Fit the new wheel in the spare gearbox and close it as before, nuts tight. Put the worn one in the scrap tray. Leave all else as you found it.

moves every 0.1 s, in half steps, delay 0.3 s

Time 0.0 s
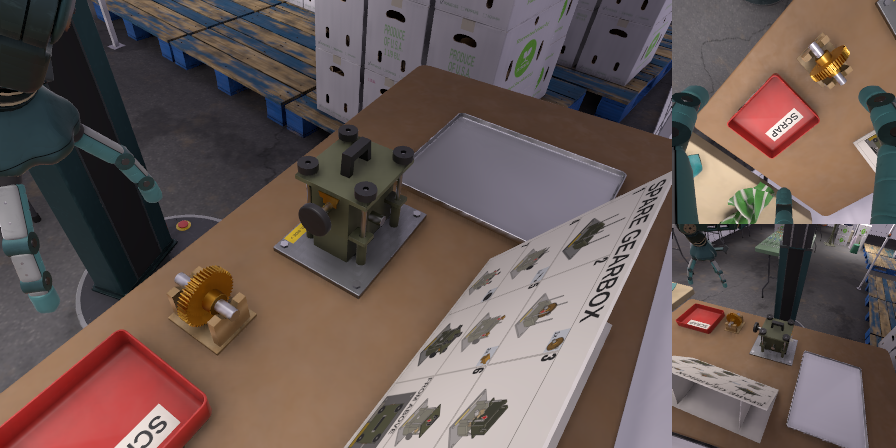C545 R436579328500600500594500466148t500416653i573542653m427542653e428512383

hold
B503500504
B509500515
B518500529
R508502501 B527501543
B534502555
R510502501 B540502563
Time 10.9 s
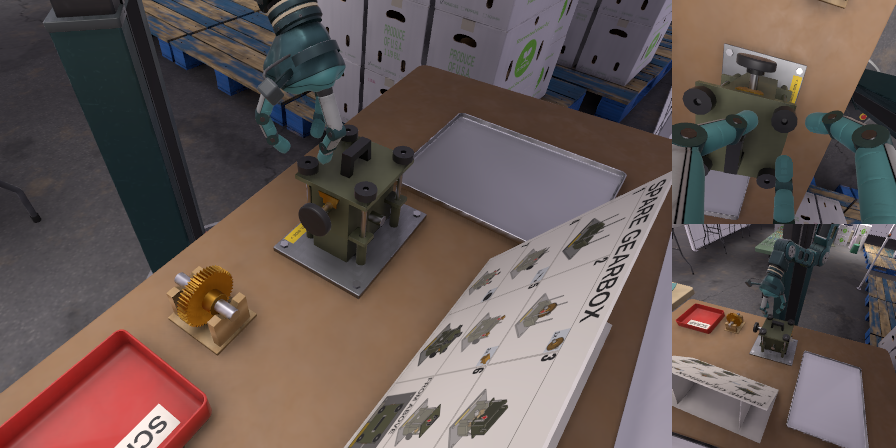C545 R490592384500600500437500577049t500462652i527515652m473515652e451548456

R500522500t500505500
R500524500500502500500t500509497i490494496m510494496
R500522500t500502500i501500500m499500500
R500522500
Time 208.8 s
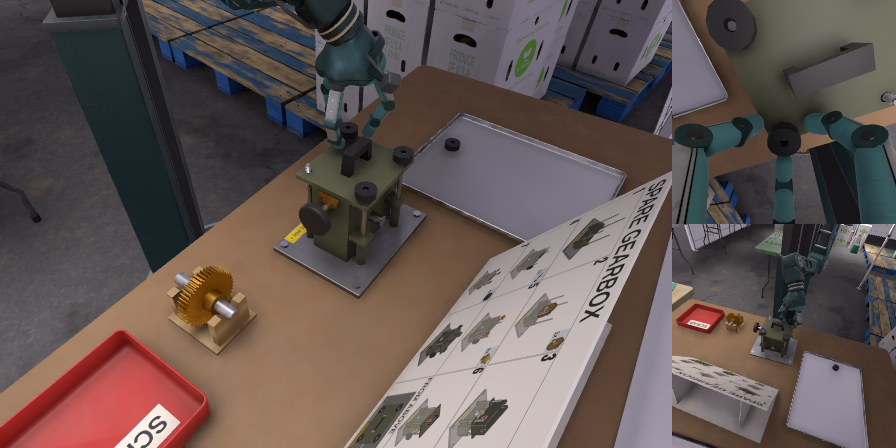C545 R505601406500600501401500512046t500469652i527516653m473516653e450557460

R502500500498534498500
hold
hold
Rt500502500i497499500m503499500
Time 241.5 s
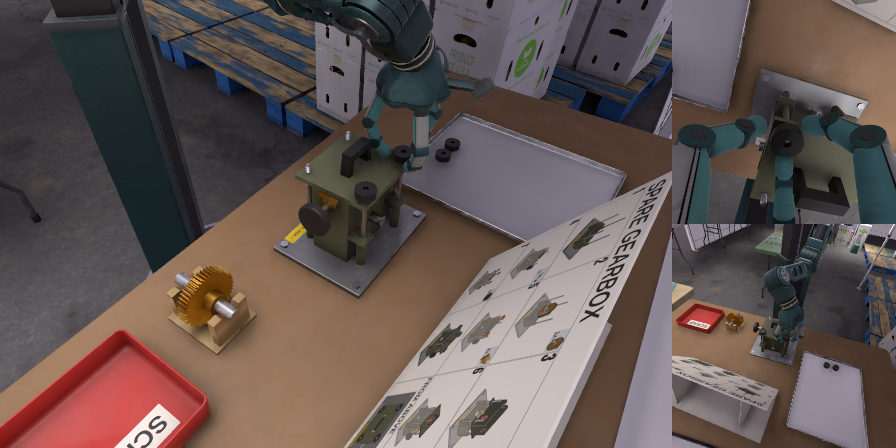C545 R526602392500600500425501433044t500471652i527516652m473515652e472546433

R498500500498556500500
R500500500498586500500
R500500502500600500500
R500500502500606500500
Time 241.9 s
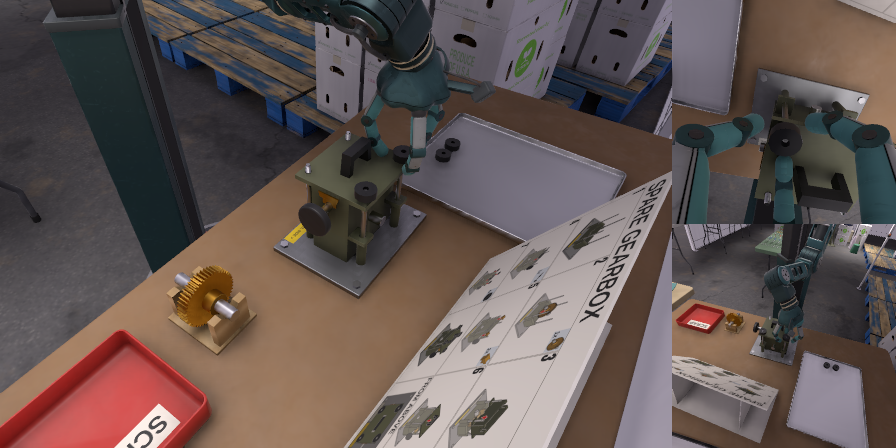C545 R525602391500600500416500446047t500469653i528516653m472516653e470548435

R500500502498606500500
R500500502498602498500
R502500500498568498500
hold
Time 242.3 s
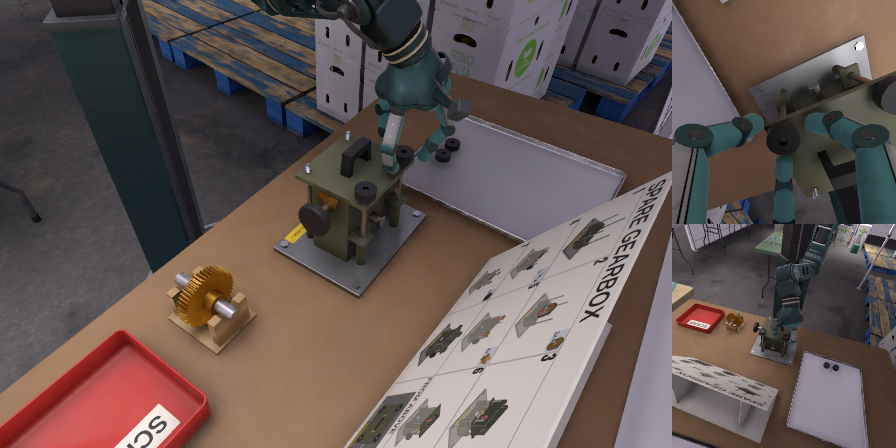C545 R525601391499600501402499520047t500469653i528516653m473516653e465553445

R500500500500504500500
hold
Rt500502500i498499500m502499500
R500500502t500508500i493496500m507496500
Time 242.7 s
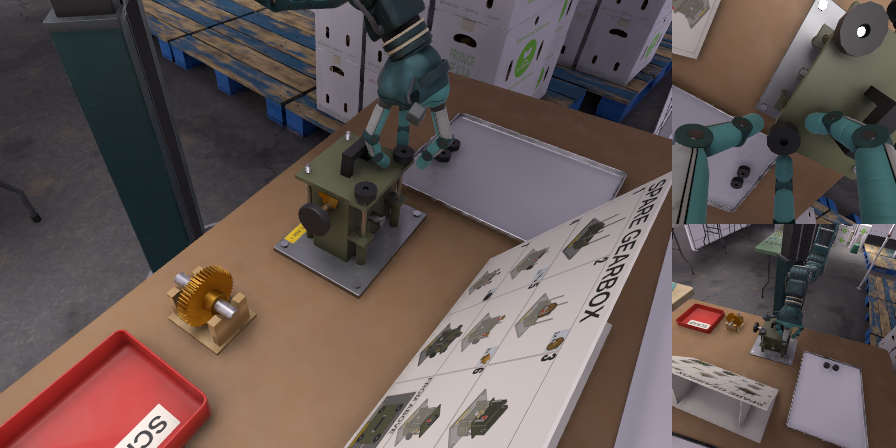C545 R525601391500600500417500557047t500469653i528516653m473516653e465554448

Rt500512500i489494500m511494500
R500500500t500503499i496498499m504498499
Rt500515493i481489490m520489490
Rt500528484i466481475m533481475
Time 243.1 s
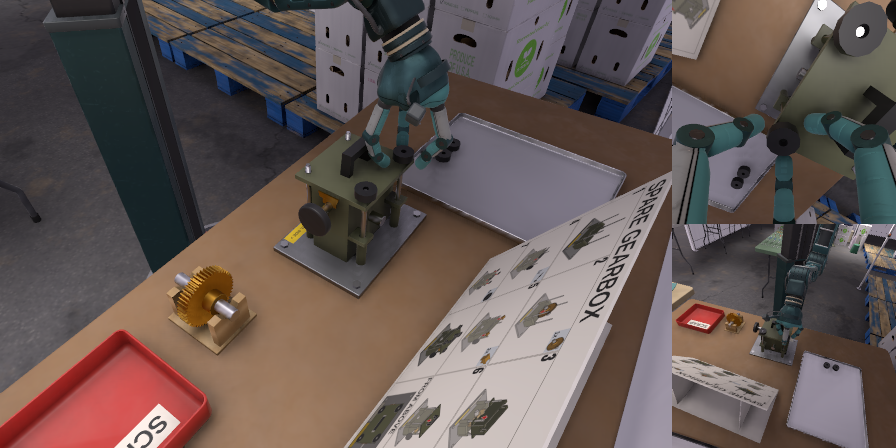C545 R525601392500600500418500557038t500473653i524514653m476514653e465554448

R500500500500498500500t500533480i462478469m536479470
R500498500500470500500t500528484i467481476m531482476
R500498500500436500500
R500498500500418500500
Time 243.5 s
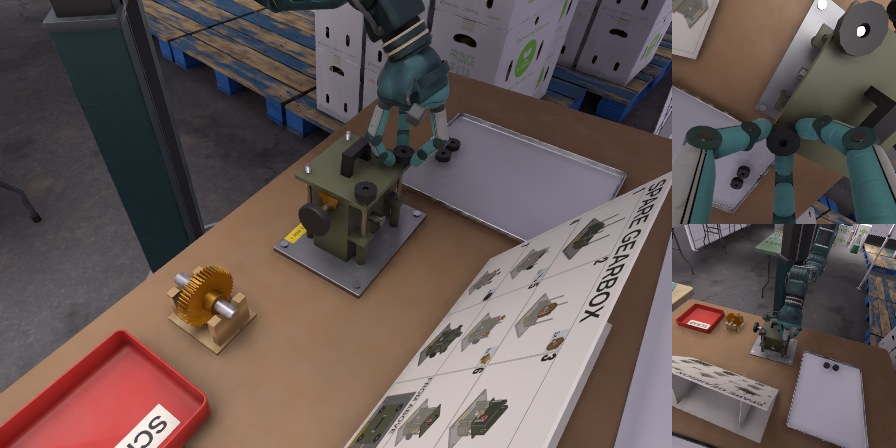C545 R525602391500600500417500556024t500479651i518510651m483510650e465554448

R500498500500414500500t500529483i466480474m533481474
R500498502500412500500t500533479i462478468m537478468
R502498504500412500500t500536475i459476462m540477462
R502498504500414500500t500537474i458475460m541476460
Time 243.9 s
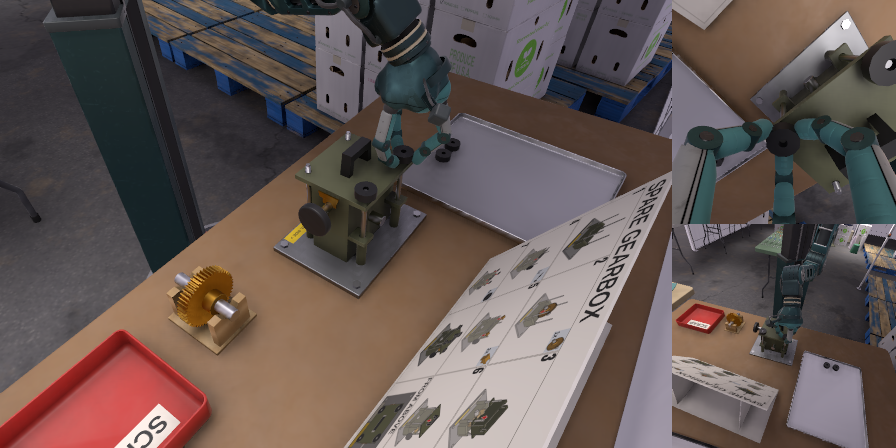C545 R525602391500600500401500512024t500479651i518510651m483510650e466552443

R500498502502416500500
R500498502502444500500
R500498504500478500500
hold
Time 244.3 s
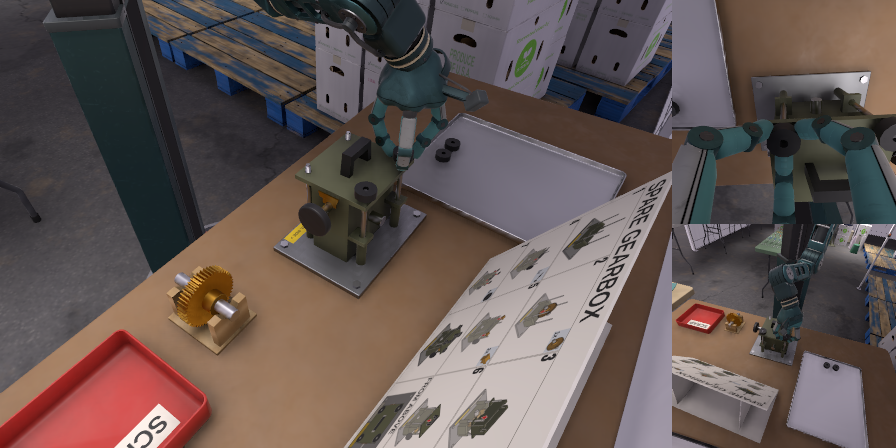C545 R525602391500600499415500448023t500480650i518510651m483510650e471547434

hold
Rt500523487i471483479m529483479
Rt500504498i494497498m506497498
Rt500499500i501500500m500500501
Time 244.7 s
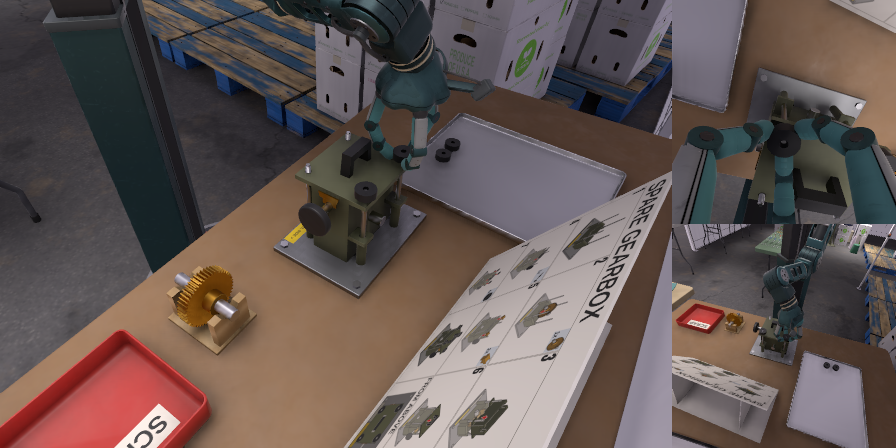C545 R526602391500600500425500433023t500480650i518510651m483510650e472546432

Rt500499500m499500500
Rt500499500i500500499m499501500
Rt500498499i500500499m499501499
R500500500t500493501i504503500m494504500
Rt500493501i506503500m492505500
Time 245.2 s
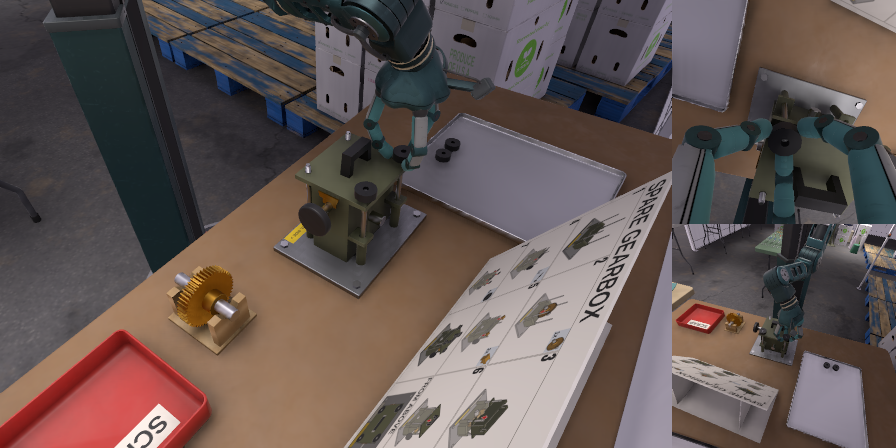C545 R526601392500600500425500433029t500478651i521512652m481511651e472546432

Rt500494502i506504501m493504501
Ri503502501
R500500498500506500500t500498501
R500500498500518500500t500499500
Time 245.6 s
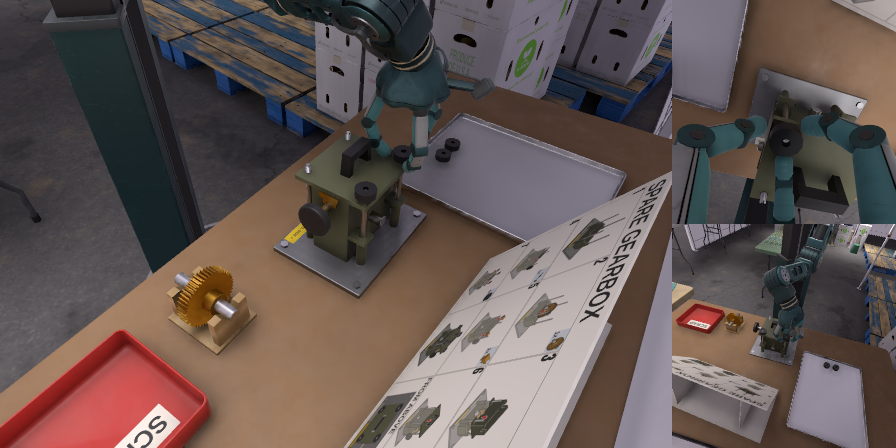C545 R526602392500600500425500434043t500471652i526515652m474515651e472546433

R498500498500540500500
R498500500500572500500
R498502502500594500500
R500500502500602500500
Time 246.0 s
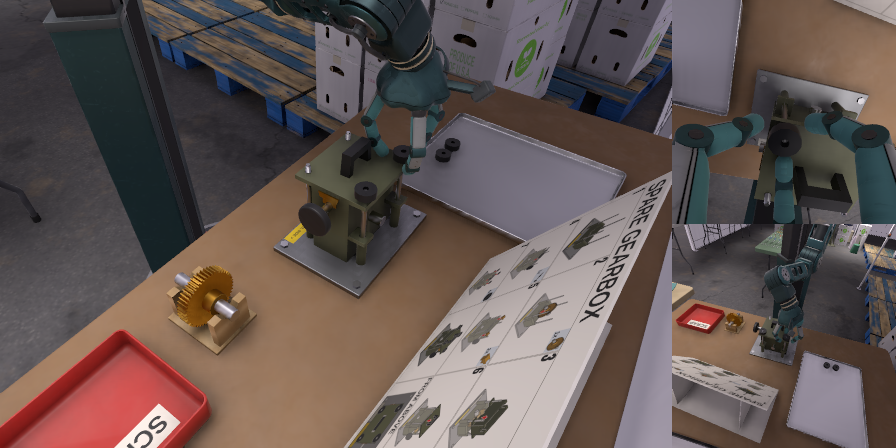C545 R525602391500600500416500446046t500469652i527516652m473516652e471548434

R500502504500604500500
R500502502498604500500
R502500502498588500500
R502500502498548498500
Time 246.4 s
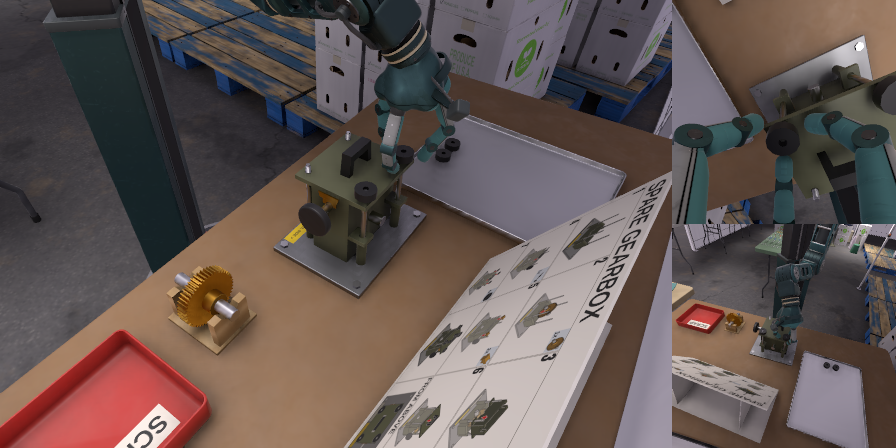C545 R525602391500600501402500519046t500469652i527516652m473516652e465552444

hold
R500500500
hold
Rt500504500i496498500m503498500
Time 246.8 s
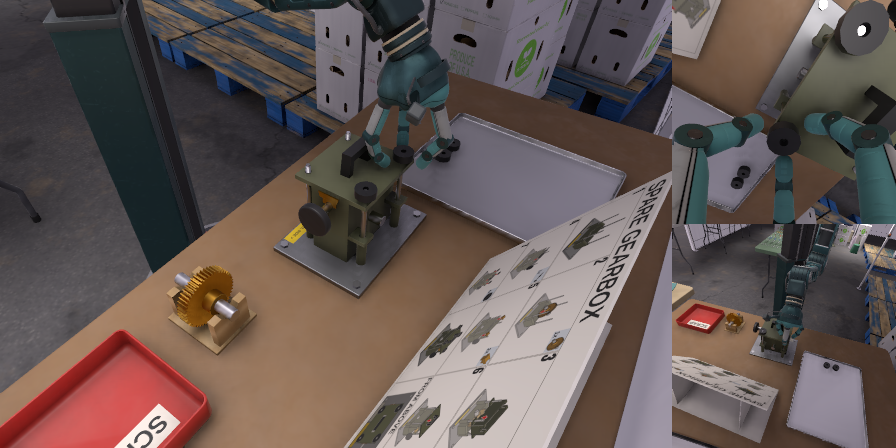C545 R525602391501600500418501557046t500469652i527516652m473516652e464554448

Rt500510500i491495500m508496500
Rt500512500i490494500m509495500
Rt500503499i495497499m506497499
Rt500513494i484491491m516491492
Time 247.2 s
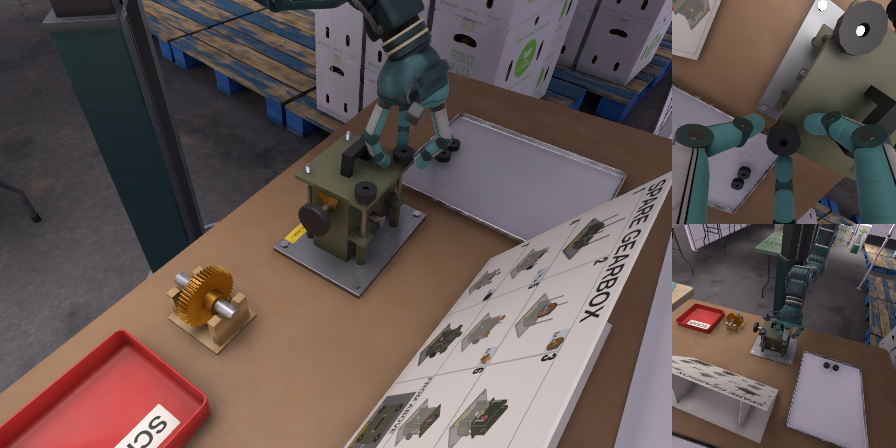C545 R525602391501600500418501557039t500473652i524514652m475514652e465554448

Rt500526484i468482476m530483478
Rt500538474i457475459m540477462
Rt500534478i461477465m536479468
R498496500500486500500t500527484i466480473m530482477
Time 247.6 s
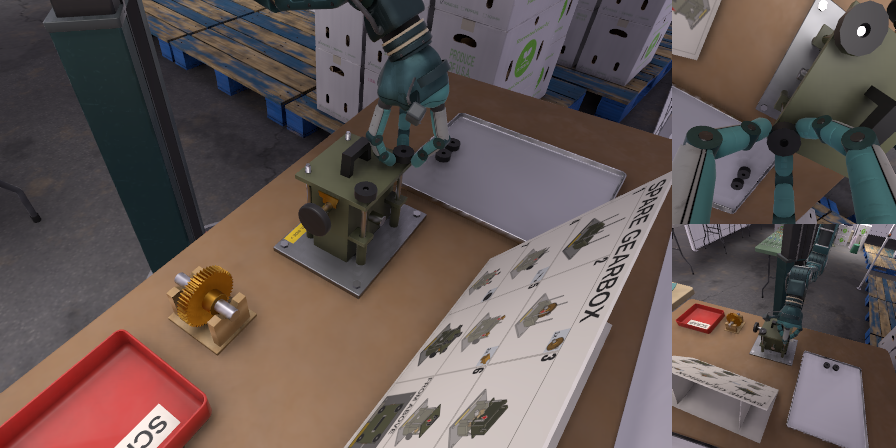C545 R525602391501600500418501557025t500479651i518510651m483510650e465554448

R498496500500452502500t500526485i466480474m529483478
R498496500500426502500t500529482i463479470m532481474
R498496500502414500500t500533479i460477464m536479469
R498496498502412498500t500536475i457475458m539478463
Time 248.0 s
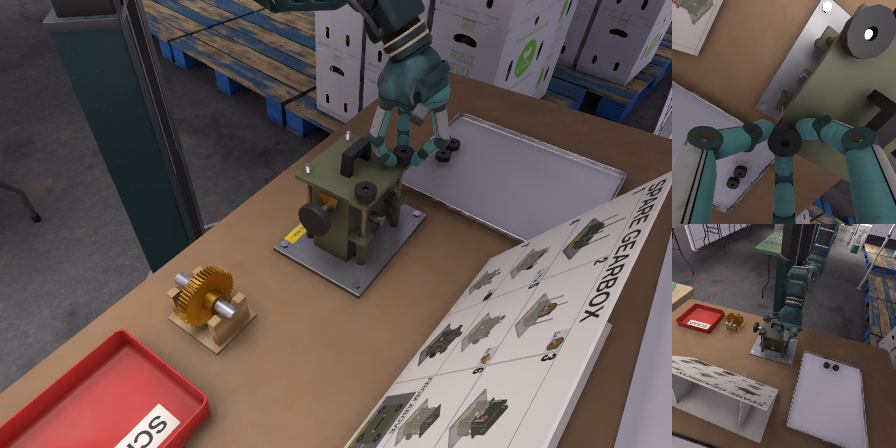C545 R526602391500600500410500543023t500480651i518511651m484509650e465553447

R498498498500412498500
R498498498500412500500t500535475
R498496498502414500500
R500496498502426500500
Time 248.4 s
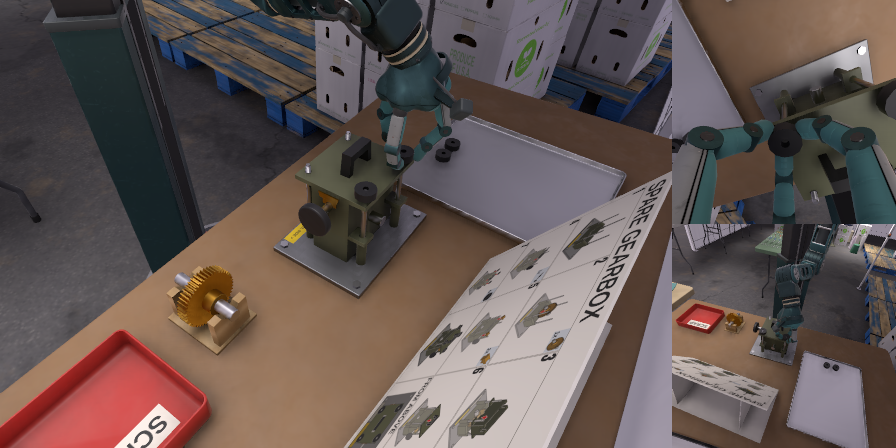C545 R525602392500600500402500478023t500481650i518510651m484509649e467551440

R500496498502460500500
hold
hold
Rt500530480i461477466m535480470
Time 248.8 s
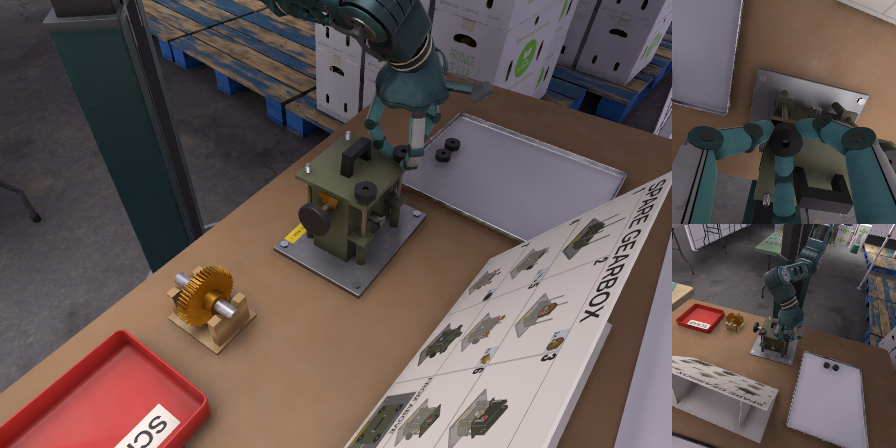C545 R525602392500600500425500434023t500481650i518511651m484509649e472546433

R500496500500500500500t500514493i481489489m517491490
Rt500499500i500500501m500500501
Rt500499500i501500500m499500500
Rt500499500i501501500m499500500
Rt500499499i501501499m499500499
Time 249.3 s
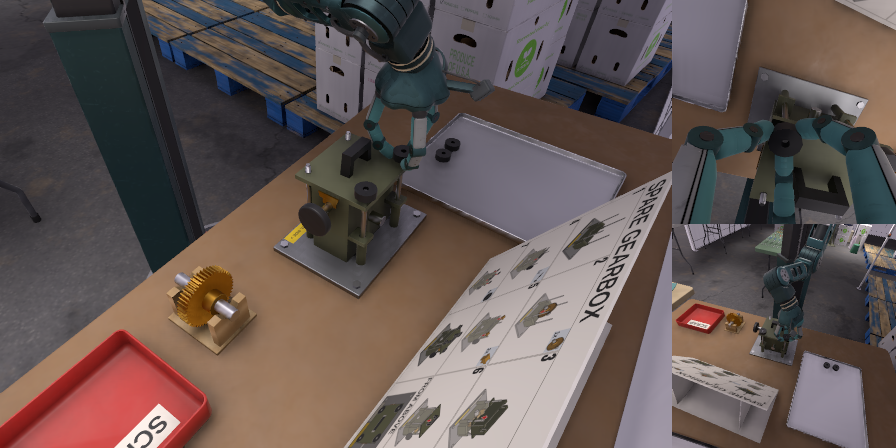C545 R525602392500600500425500434024t500480650i519511651m483510650e472546433

Rt500496499i503502499m497502499
Rt500492501i506503500m493504501
R500500500m492504502
Rt500495502i504502501
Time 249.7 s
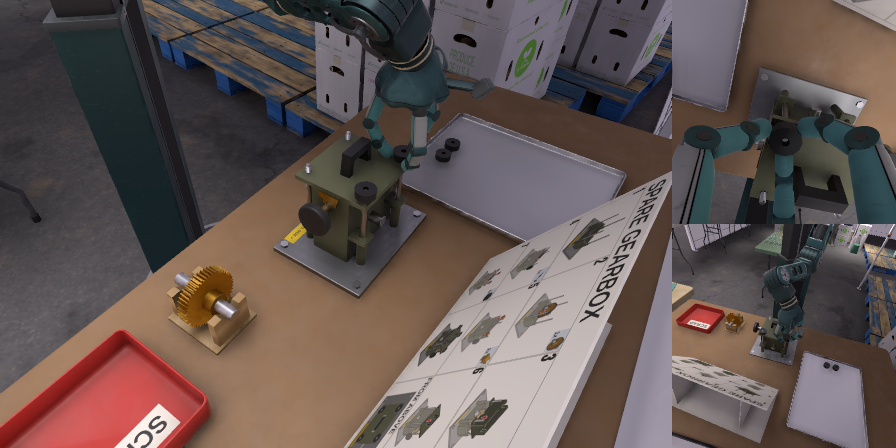C545 R525601392500600500425500434029t500477650i521512651m481511650e472546432

hold
R500500500500510500500
R500500500500526500500
R498500500500556500500
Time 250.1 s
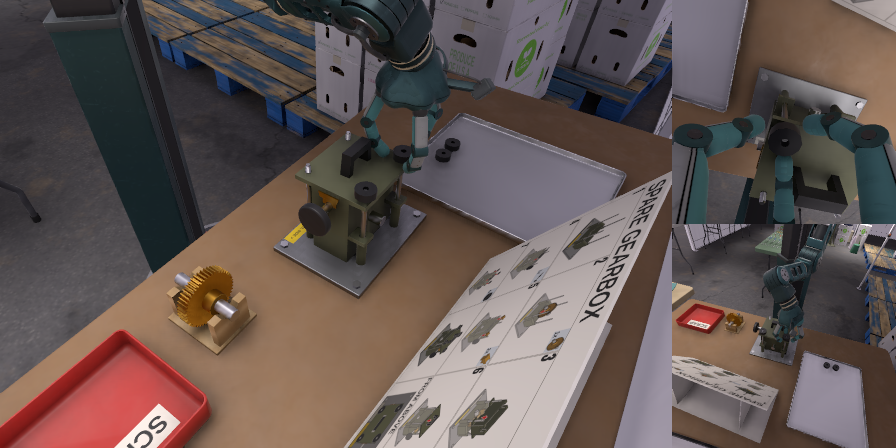C545 R525601391500600500425500434044t500470652i526515652m474515652e472546432

R498500500500586502500
R500500502498600500500
R500500502498604500500
R500500504500606500500
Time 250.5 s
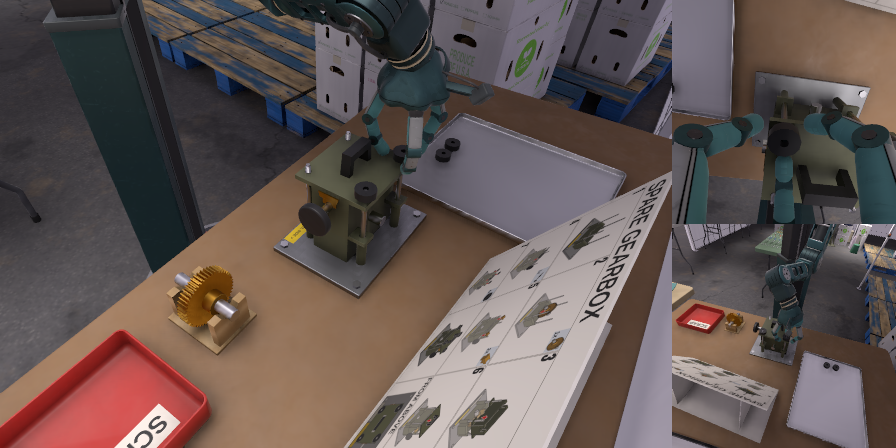C545 R525601391500600501408500461045t500469652i527515652m473515652e468550438

R502500502500602498500
R502500500498568498500
R502500500498526500500
hold
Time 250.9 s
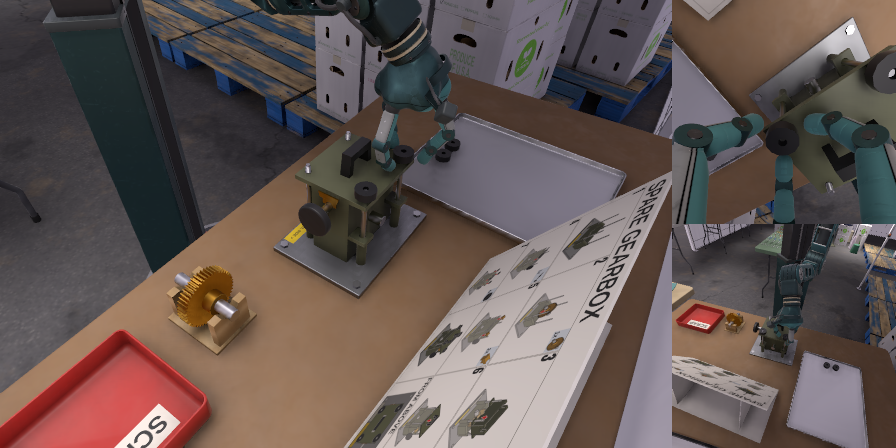C545 R525601392500600501408499538045t500469652i527515652m473515652e465553447

hold
Rt500501500i499500500
Rt500507500i495497500m505497500
Rt500511500i491495500m509495500
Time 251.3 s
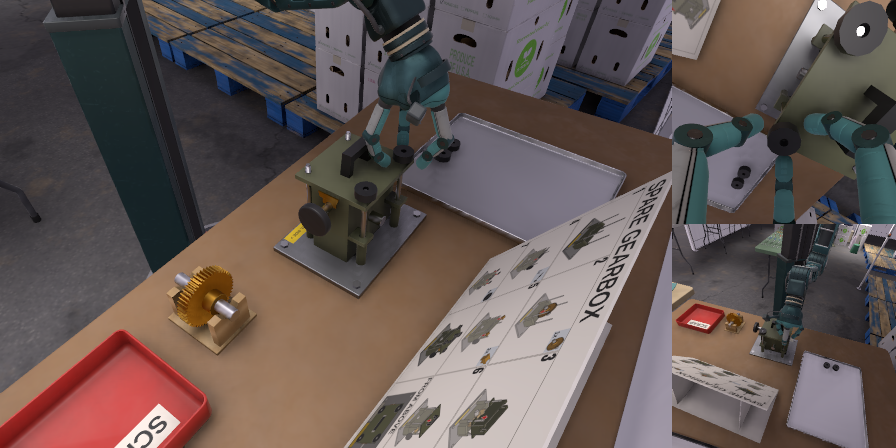C545 R525601391500600500418500557045t500469652i527515652m473515652e465554448

Rt500511500i490494500m510495500
Rt500503499i496498499m504498499
Rt500514493i482490490m517490490
Rt500528482i466480473m533481474
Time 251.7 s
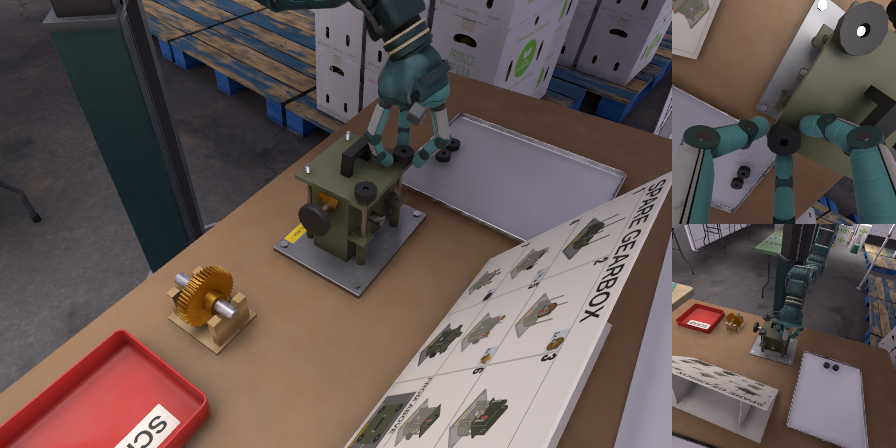C545 R525601391500600500417500557029t500478653i520512652m480512652e465554448

Rt500531480i464479470m535480471
R500498500500498500500t500527484i468481476m531482477
R500498500500472500500t500527484
R500498500500436500500
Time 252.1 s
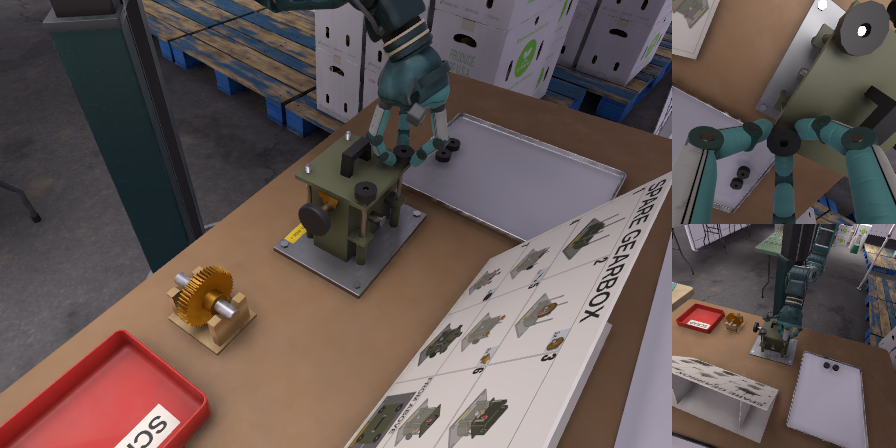C545 R525602391500600500417500556023t500480651i518510651m483510650e465554448

R500498500500418500500
R500498500500414500500t500531481i464479471m534480473
R502498502502412500500t500534477i461477465m537478467
R502498502502412500500t500537473i458475460m540476462
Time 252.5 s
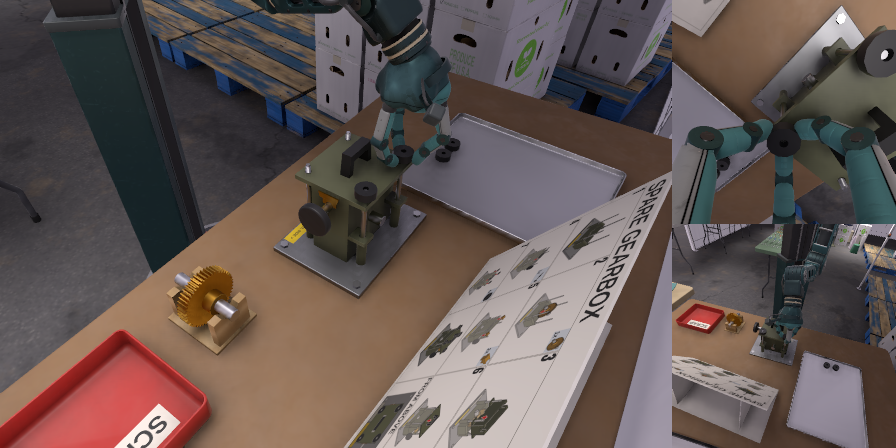C545 R525602391500600500402500520023t500480651i518510651m483510650e465553445

R502498502500414500500
R502498502500416500500i459475460
R502498502502442500500i459475460
R502498502502478500500
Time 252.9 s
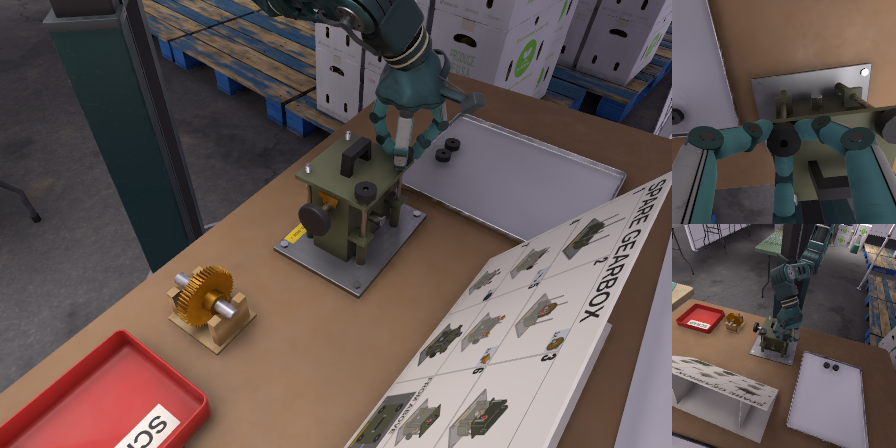C545 R525602391500600500411500455023t500480651i517510650m483510650e469549436

hold
hold
Rt500524487i472483480m527484481
Rt500504498i494497498m505497498
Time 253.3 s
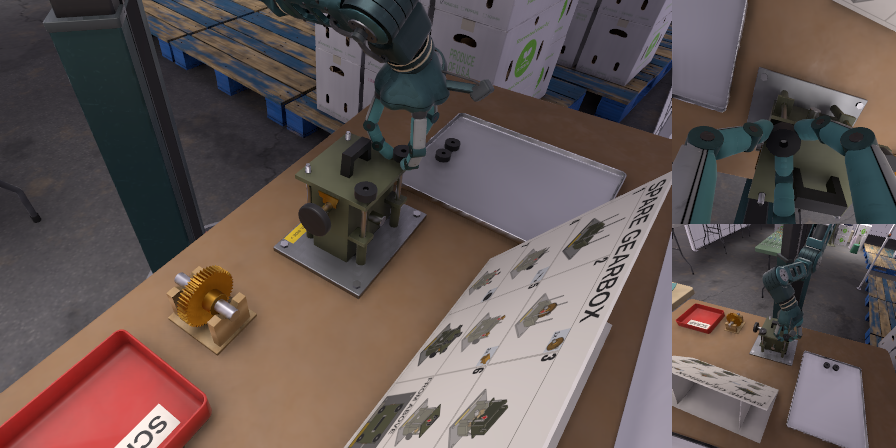C545 R525602391501600500425501434023t500480651i517510650m483510650e472546432

Rt500499500i501500500m499500500
Rt500499500
Rt500499500i501500500m499500500
Rt500498499i501500499m499500499
Rt500493500i505503500m495503500
Rt500493501i507504500m493504501
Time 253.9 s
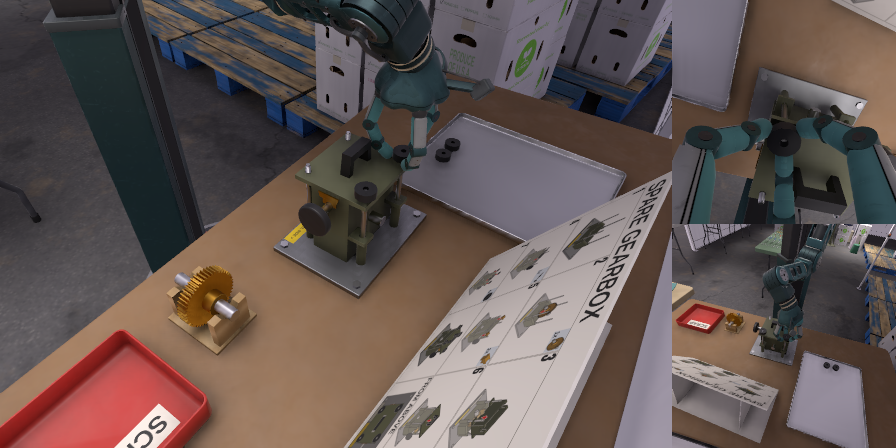C545 R525601391501600501425501433028t500478651i520511651m481511651e472546432

Rt500494502i507504501m493504502
Ri504502501m496502501
R498500500500506500500
R498498500500518500500t500499500
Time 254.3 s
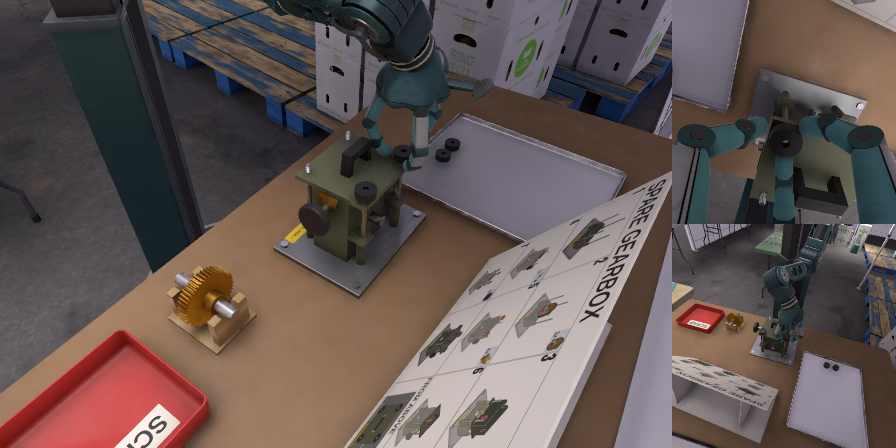C545 R526602392500600500425501434041t500471651i525514651m475514651e472546432

R500498500498540502500
R500500500498572502500
R500502500500596500500
R500500502500602498500
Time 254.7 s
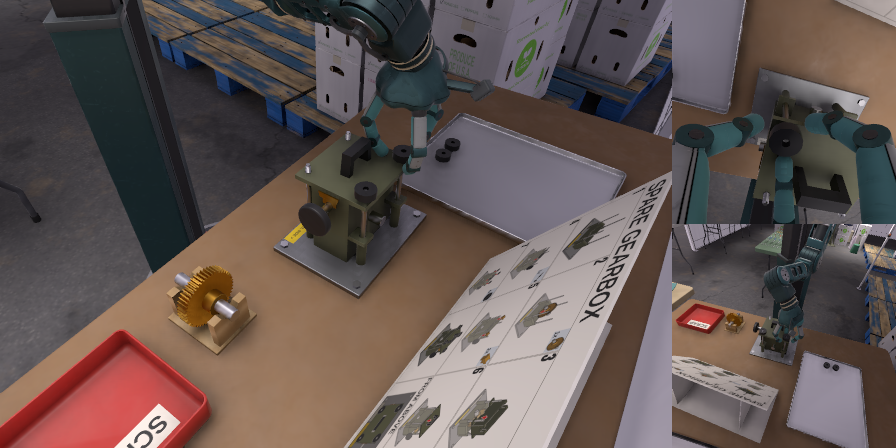C545 R526601391500600500419500442046t500469652i528516652m473516652e471548434

R500500502498604500500
R500500500498604500500
R502498500498588498500
R504498502498548498500
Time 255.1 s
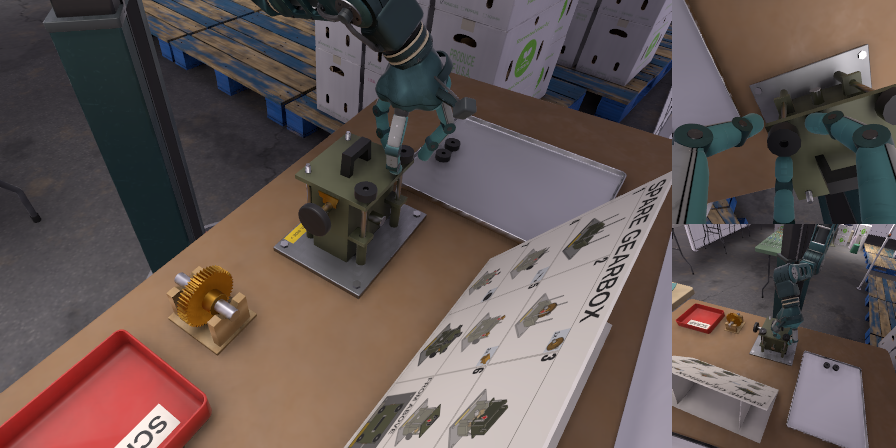C545 R525601391500600501400500509046t500469652i528516652m473516652e466552444

hold
hold
Rt500502500i499499500
Rt500507500i494497500m505497500
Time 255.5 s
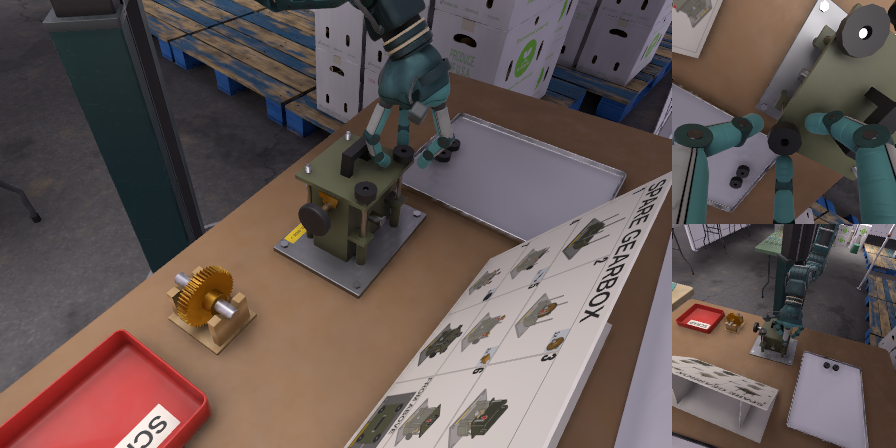C545 R526601391500600500418501557046t500469652i528516652m473516652e465554448

Rt500512500i490494500m509495500
Ri490494500m509495500
R498500500t500505500i496498500m505497500
Rt500499500i501500500m504498501
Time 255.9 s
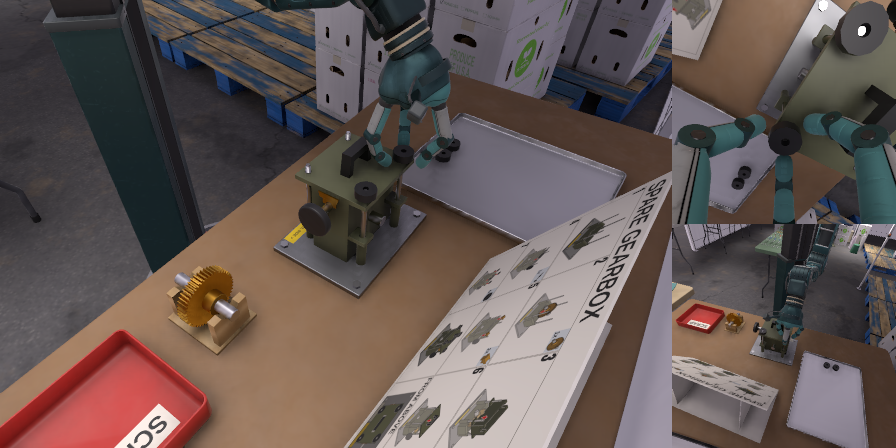C545 R526601391500600499418501557036t500475652i523513652m477514652e465554448

Rt500506498i493496497m505497498
Rt500522489i474485485m522487486
R500502500502498500500t500528484i467481477m529483478
R500500500502470500500t500527485i469482479m528484480
R498500502500436500500t500528484i467481477m530483478
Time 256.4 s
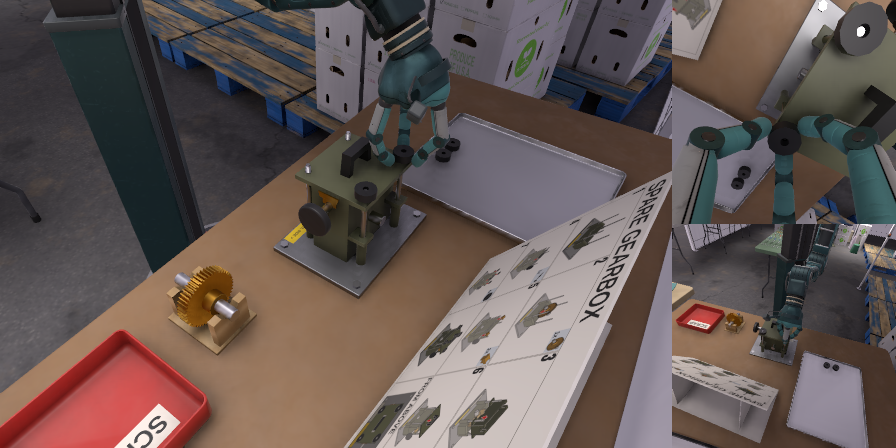C545 R526601391500600499418501557027t500478653i520512653m482510652e465554448

R498500502500418500500m531482477
R500498502500414500500t500527485i468481478m530482478
R500500502500412500500t500529482i466480474m533481474
R500500502500412500500t500530482i464479473m534480473
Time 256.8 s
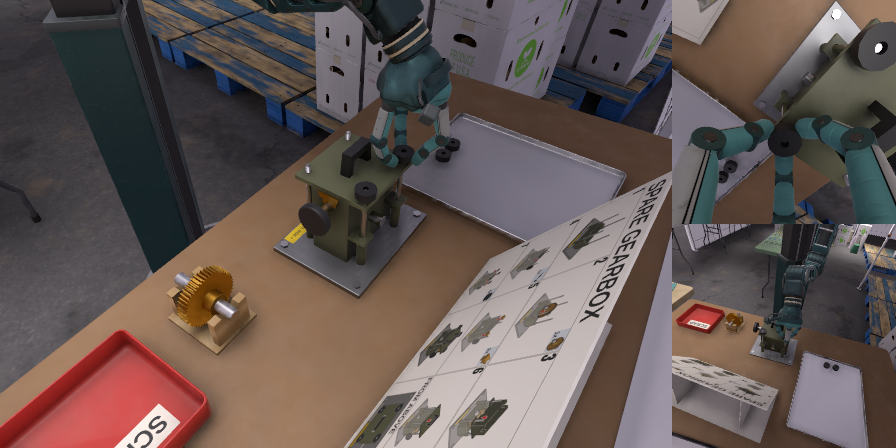C545 R526602391500600500404500528024t500480652i518511652m483510651e465553444

R500500502502412500500i465479473
R500500502502416500500
R500500502500444500500
R500500502500478500500
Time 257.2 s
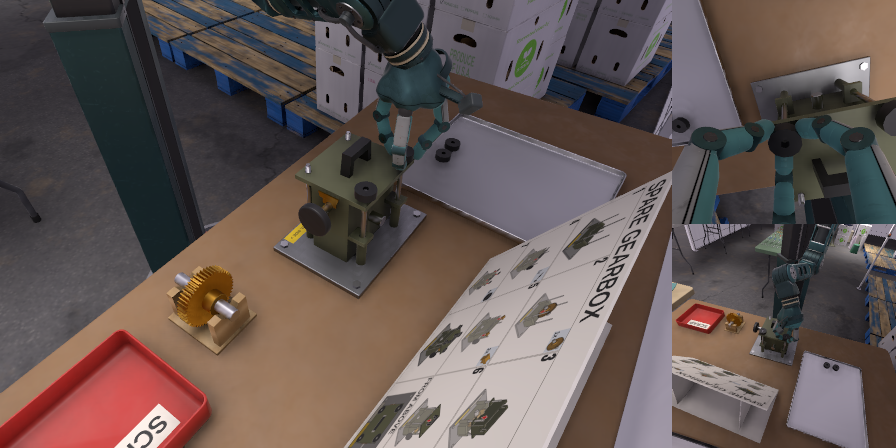C545 R526602391500600499407500462023t500481652i518511652m483510651e470548436

Rt500526485i468481477m531482477
Rt500529482i465479473m534480473
Rt500525486i469482479m530482479
Rt500511495i486492493m514492493
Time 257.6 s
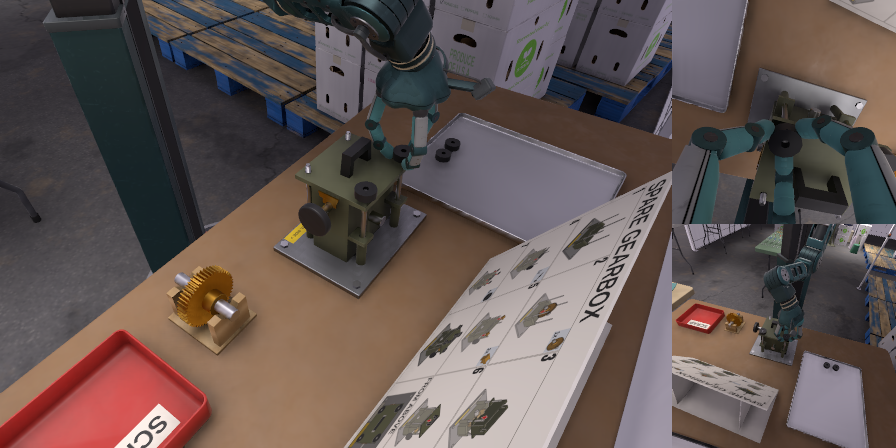C545 R526601391501600500426500433023t500481652i518511652m483510651e472546432

Rt500499500i500500501m500500501
Rt500499500i501500500m499500500
Rt500499500i501501500m499501500
R500500500t500498499i501501499m499501499
Rt500495499i503502499m497502499
Rt500491500i507504499m492505499
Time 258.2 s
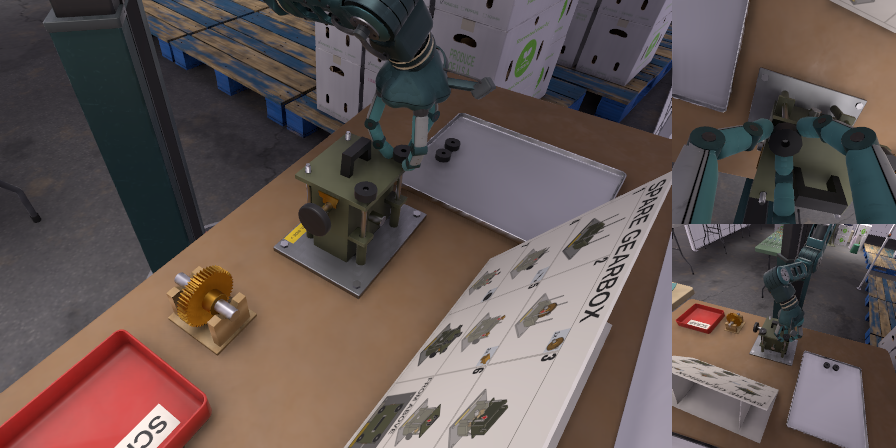C545 R526601392500600500425500433028t500479652i521512653m481511652e472546432

Rt500492501i507504500m493504501
Ri504502501m495503501
R500500500500502500500
R500500500500512500500
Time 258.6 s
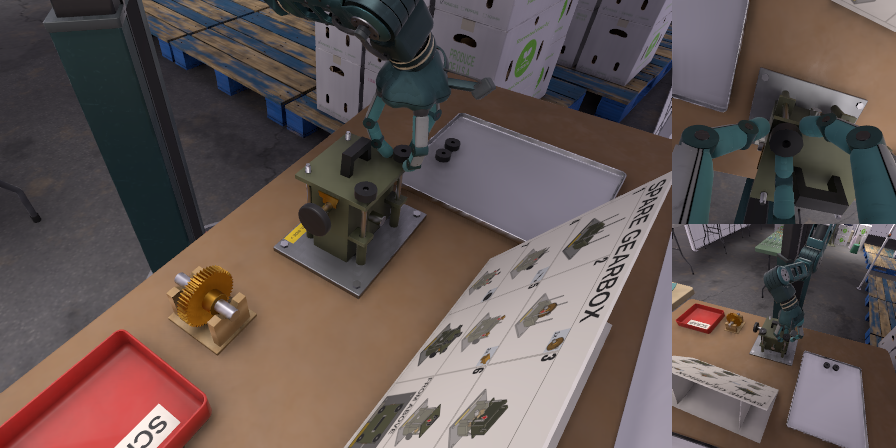C545 R526601392500600500425500434040t500472652i525514652m476514651e472546432

R498500500500526500500
R498500498500556500500
R498502500500586502500
R500500502500600500500
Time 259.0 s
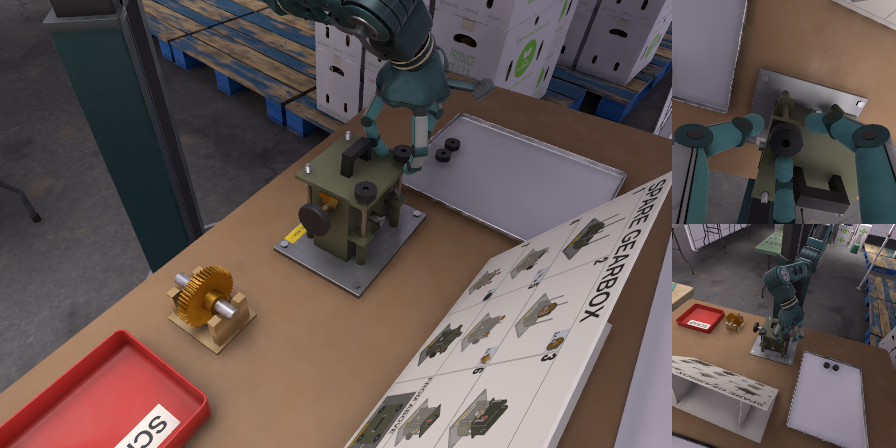C545 R526601392500600500421500439046t500469652i528516653m473516652e471547434

R500500502498604500500
R502500502498604500500
R502500502498602500500
R502500500498568498500
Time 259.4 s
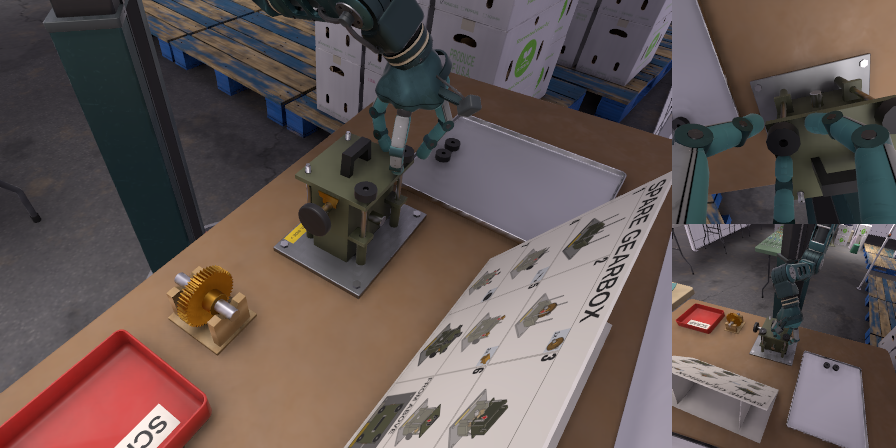C545 R525601391500600501400500499046t500469652i527516653m473516652e466552443

R502500500498526498500
hold
hold
Rt500501500i498499500m501499500
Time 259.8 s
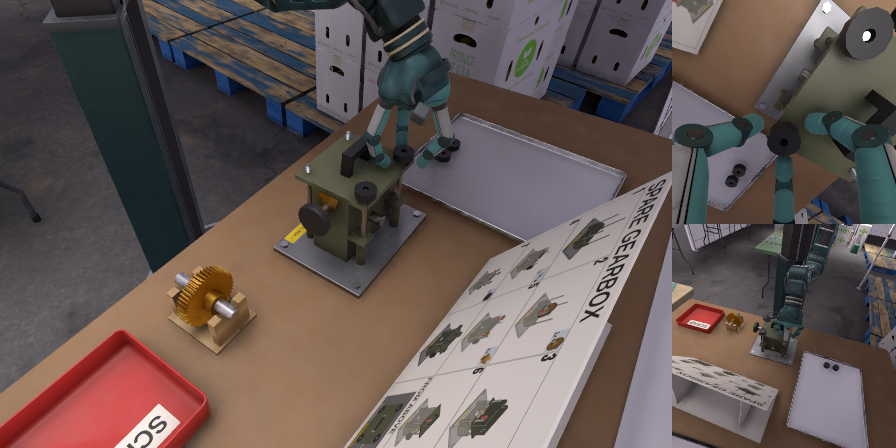C545 R526601391501600500417500556046t500469652i528516653m473516652e465554448

Rt500507500i493496500m506497500
Rt500512500i489494500m510494500
Rt500508500i493496500m507496500
Rt500508497i488493495m512493495
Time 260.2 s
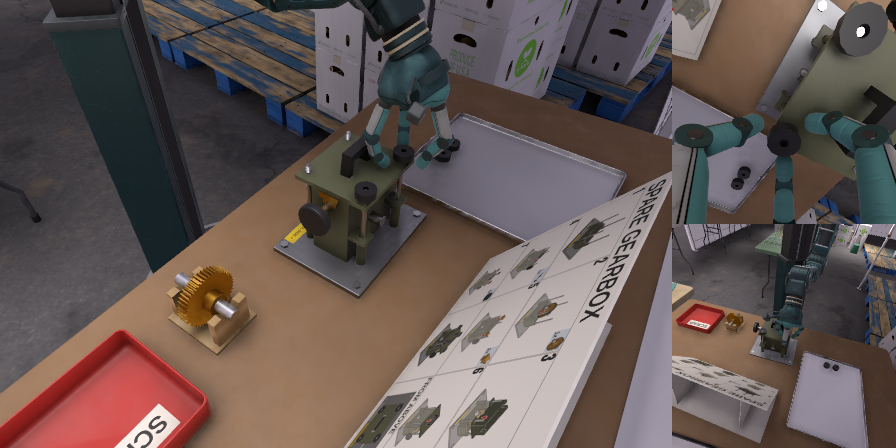C545 R525601391500600500418500557044t500470652i527515653m473515652e465554448

Rt500522488i472484481m527485482
R500500500500498500500t500534477i459476463m539478465
R498498500500472500500t500532480i462478467m536479470
R498498500502436500500t500526484i466480474m530482477
